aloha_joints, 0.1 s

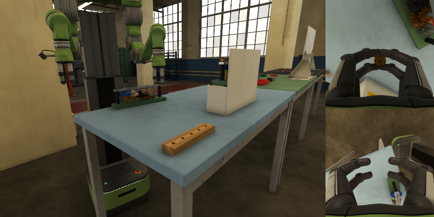R joints 12 -35 84 65 115 154 -70, 422 -268 1021, 0 1 -100, -99 12 0, 35, tips 18 -26 130, 18 25 131, -18 25 131, -18 -25 131. L joints -6 -7 54 68 116 153 87, 501 151 985, 1 0 -100, -82 58 -1, 0, tips 19 6 129, 18 -4 129, -18 -6 130, -18 6 130. Torso joints 810. Base. Camera 1320 -308 1118, -83 48 -27, 51 86 -3
[-0.111, -0.119, 0.937, 1.193, 2.023, 2.662, 1.519, 0.00, 0.019, 0.006, 0.129, 0.018, -0.004, 0.129, -0.018, -0.006, 0.130, -0.018, 0.006, 0.130, 0.206, -0.602, 1.473, 1.139, 2.003, 2.696, -1.228, 0.28, 0.018, -0.026, 0.130, 0.018, 0.025, 0.131, -0.018, 0.025, 0.131, -0.018, -0.025, 0.131, 0.810, 0.000, 0.000, 0.000]

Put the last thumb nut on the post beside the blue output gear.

[-0.208, -0.159, 0.985, 1.212, 1.926, 2.773, 1.650, 0.00, 0.019, -0.002, 0.124, 0.018, 0.009, 0.121, -0.018, 0.009, 0.121, -0.018, -0.009, 0.121, 0.207, -0.603, 1.473, 1.140, 2.004, 2.696, -1.228, 0.28, 0.018, -0.026, 0.130, 0.018, 0.025, 0.130, -0.018, 0.026, 0.131, -0.018, -0.025, 0.131, 0.810, 0.000, 0.000, 0.000]
